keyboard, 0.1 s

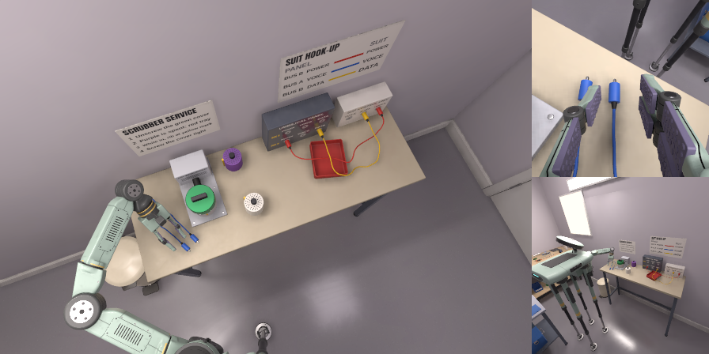R -312 1196 157, 47 70 -54, -65 -14 -75, 43. Base. Camera 1268, 0 95 31, 100 0 0

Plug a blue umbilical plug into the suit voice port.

> d1 f2 s1
